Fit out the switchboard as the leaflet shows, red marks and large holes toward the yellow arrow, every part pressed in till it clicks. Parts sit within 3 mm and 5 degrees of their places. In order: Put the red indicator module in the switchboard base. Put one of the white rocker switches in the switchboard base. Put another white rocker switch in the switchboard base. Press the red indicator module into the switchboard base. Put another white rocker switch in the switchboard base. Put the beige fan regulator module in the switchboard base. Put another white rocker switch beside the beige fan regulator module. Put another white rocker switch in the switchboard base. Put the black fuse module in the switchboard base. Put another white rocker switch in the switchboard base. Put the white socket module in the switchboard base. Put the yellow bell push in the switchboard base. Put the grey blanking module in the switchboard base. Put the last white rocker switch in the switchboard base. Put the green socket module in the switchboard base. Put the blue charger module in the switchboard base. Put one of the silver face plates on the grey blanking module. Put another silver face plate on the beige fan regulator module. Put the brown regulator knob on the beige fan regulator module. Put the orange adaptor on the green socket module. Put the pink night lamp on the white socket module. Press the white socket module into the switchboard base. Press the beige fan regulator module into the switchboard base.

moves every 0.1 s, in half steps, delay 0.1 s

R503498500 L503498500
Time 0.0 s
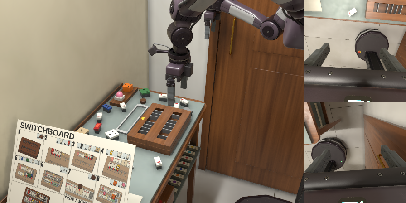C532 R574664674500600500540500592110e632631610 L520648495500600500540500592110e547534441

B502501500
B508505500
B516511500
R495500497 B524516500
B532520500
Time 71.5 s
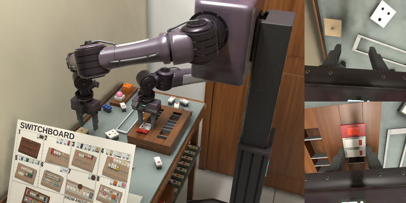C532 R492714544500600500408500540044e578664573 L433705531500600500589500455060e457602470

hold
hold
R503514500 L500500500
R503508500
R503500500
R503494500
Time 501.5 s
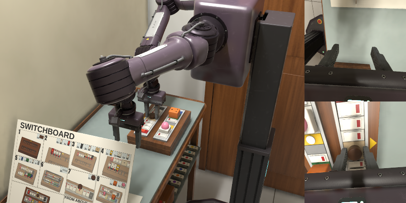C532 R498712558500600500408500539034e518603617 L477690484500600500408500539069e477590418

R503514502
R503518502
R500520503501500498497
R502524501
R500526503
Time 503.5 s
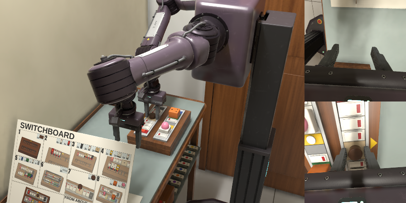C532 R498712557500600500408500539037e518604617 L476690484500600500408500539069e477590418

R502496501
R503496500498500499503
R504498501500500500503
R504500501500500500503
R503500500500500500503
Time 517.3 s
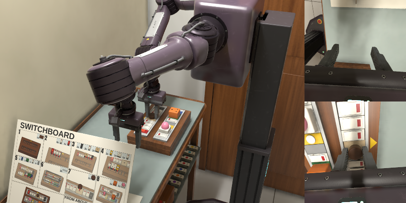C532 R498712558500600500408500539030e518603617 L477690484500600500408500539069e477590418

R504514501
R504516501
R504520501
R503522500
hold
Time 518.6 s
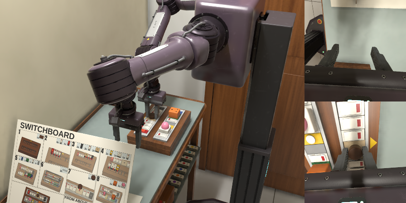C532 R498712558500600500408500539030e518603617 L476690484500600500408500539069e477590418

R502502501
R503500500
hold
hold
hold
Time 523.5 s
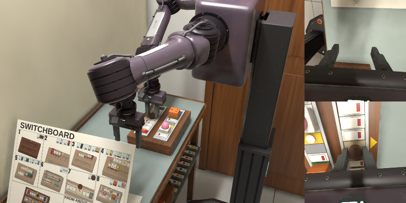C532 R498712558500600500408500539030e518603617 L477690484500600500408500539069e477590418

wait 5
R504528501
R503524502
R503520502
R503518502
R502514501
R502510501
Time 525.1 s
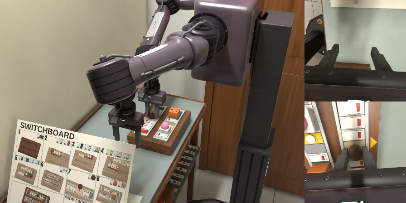C532 R498712558501600500408500539030e518603617 L476690484500600500408500539069e477590418

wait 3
R502500501
hold
R502498501
hold
hold
R502498501500500500514
R503498500500500500504
hold
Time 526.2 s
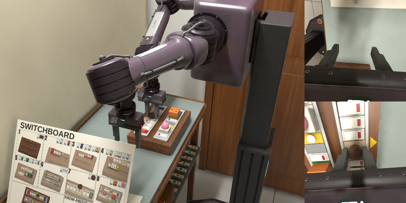C532 R498712558501600500408501539030e518603617 L476690484500600500408500539069e477590418

hold
hold
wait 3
R503500502
R503502502
hold
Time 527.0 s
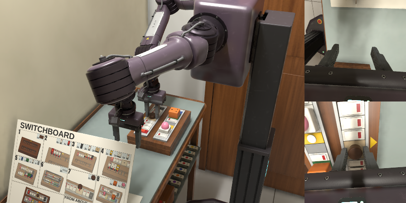C532 R498712558501600500408501539034e518603617 L476690484500600500408500539069e477590418

R502502501
hold
R503502500
hold
R502504501
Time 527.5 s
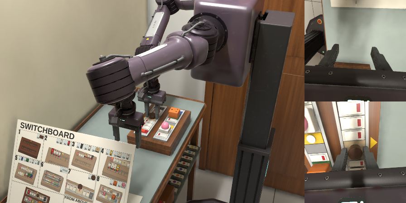C532 R498712558501600500408501539034e518603617 L476690484500600500408500539069e477590418

R502504501
hold
R503506502
hold
hold
R503508502
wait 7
R503506502
R503504502
R503502502
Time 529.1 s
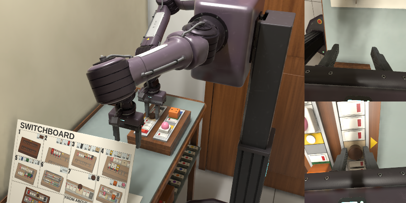C532 R498712558500600500408500539034e518603617 L476690484500600500408500539069e477590418

R503500502
hold
R503498502
hold
R503498500
hold
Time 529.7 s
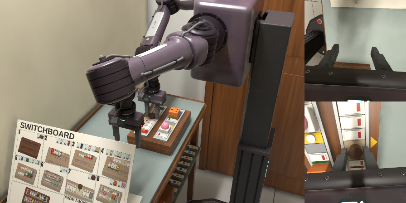C532 R498712558501600500408501539034e518603617 L476690484500600500408500539069e477590418

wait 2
R502498501500500500497
R502498501500500500496
R502500501500500500509
hold
R504500501499500502497
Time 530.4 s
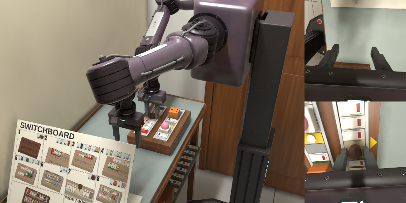C532 R498712558501600500408501539030e518603617 L476690484500600500408500539069e477590418

hold
R502498501500500500497
R502498501
hold
R503500500500500500497
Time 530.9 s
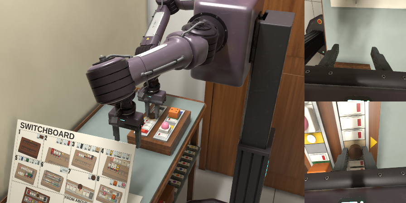C532 R498712558501600500408501539030e518603617 L476690484500600500408500539069e477590418

hold
hold
R504500501500500500509
hold
hold
hold
hold
hold
R503498500
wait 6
R502498501
hold
hold
hold
hold
R502498501500500500515
R502498501500500500510
hold
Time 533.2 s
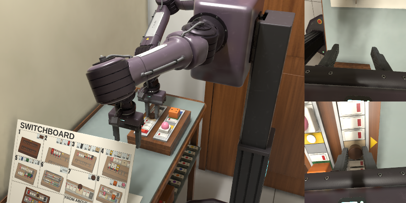C532 R498712558501600500408501539030e518603617 L476690484500600500408500539069e477590418

hold
hold
hold
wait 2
R503478502499500502511
R503456502499500502526
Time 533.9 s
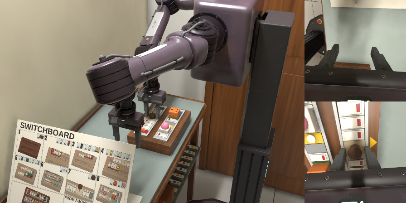C532 R498712558501600500408501539040e518602618 L476690484500600500408500539069e477590418

R507448505e501464508
R513450507501500498540
R513448507
R511452505500500500500
R507470505
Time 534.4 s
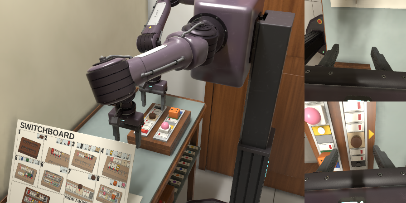C532 R500698559501600500408501539080e520593621 L476690484500600500408500539069e477590418

hold
hold
hold
R504500501
R508496503
R524484522
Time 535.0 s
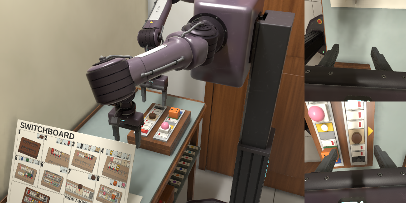C532 R500695559501600500408501539080e520593622 L476690484500600500408500539069e477590418

R539470542
R548464554
R546462555
R545462554e562468544
R544460551
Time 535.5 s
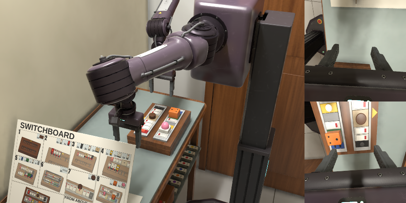C532 R510687571500600500408500539080e535586635 L477690485500600500408500539069e477590418

R543458550
R543460550
R543464550
R539468548
R525480527
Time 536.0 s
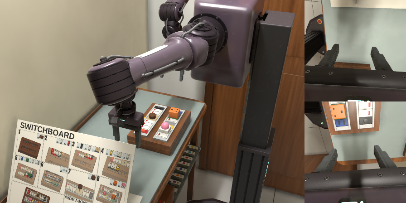C532 R521676585500600500408500539080e558581645 L476690484500600500408500539069e477590417

R509492509
hold
hold
R503500500
hold
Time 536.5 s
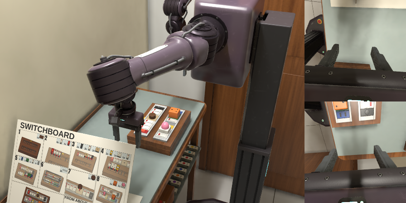C532 R523674587501600500408501539080e560581645 L476690484500600500408500539069e477590418

hold
hold
hold
hold
hold
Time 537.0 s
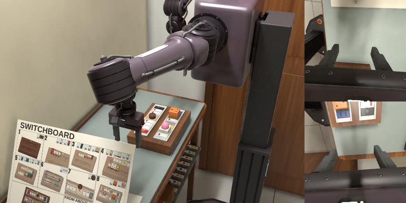C532 R523675587501600500408501539080e560581645 L476690484500600500408500539069e477590418

hold
hold
hold
hold
hold
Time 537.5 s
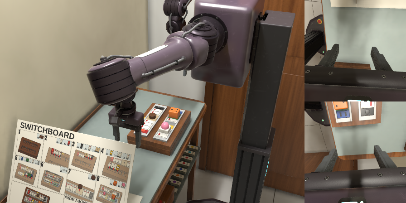C532 R523675587501600500408501539080e560581645 L476690484500600500408500539069e477590418

done
